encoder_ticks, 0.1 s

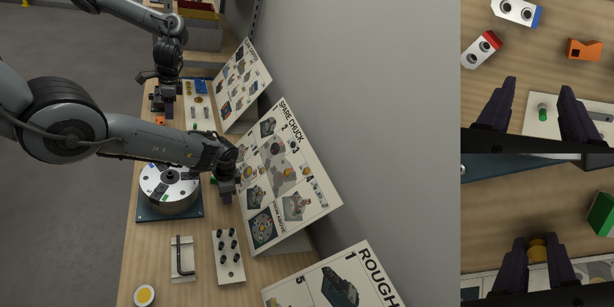R joints 33 -14 -29 25 0 -51 29, 546 -7 25, 20 1 -98, -5 100 0, 25. L joints 11 42 -30 96 -83 -48 114, 355 297 131, 0 0 -100, -4 100 0, 50. Torso joints 699. Base. Camera 404 -433 663, 20 68 -70, 98 -13 15
2425,1890,1715,2335,2052,1472,2382,25,2174,2523,1703,3146,1102,1501,3347,50,699,0,0,2048

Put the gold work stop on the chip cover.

2394,1907,1709,2415,2054,1427,2378,0,2174,2523,1703,3146,1102,1501,3348,50,699,0,0,2048
